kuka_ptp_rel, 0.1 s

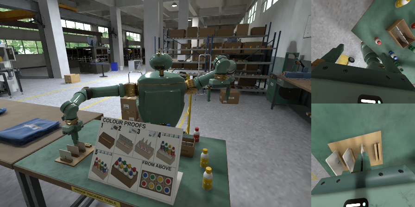R joints 116 92 -109 91 -124 106 -94, 393 -586 919, 0 0 -100, -87 50 1, 2. L joints 150 51 -115 103 163 -121 89, 447 274 1147, 0 0 -100, 0 -100 0, 110. Torso joints 268. Base. Camera 1319 -252 1432, -94 16 -31, 17 99 -1

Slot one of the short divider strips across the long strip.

R: PTP_REL {A1 0.52, A2 -0.06, A3 1.41, A4 -0.09, A5 -1.32, A6 2.74, A7 -1.40}
R: GRIP(3.9)
